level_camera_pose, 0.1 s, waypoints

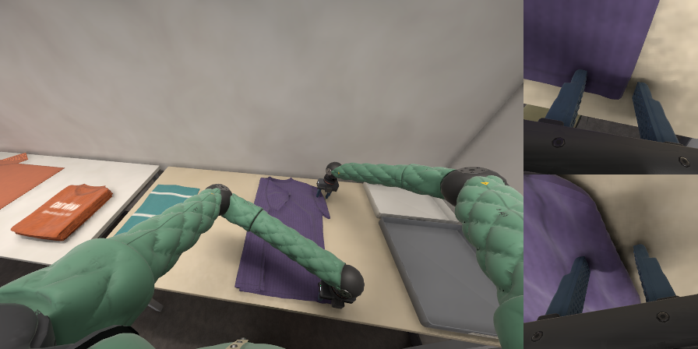R 367 804 719, -9 100 1, 99 9 -13, 46. L 253 806 191, -4 100 1, 99 4 -14, 48. Base. Camera 823, 0 66 75, 100 0 0
R592701430491600501599509487046 L563702298496600501599504486048 B500500500

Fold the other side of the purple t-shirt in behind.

R592702430491600502599509487046 L563703298495600501599505486048
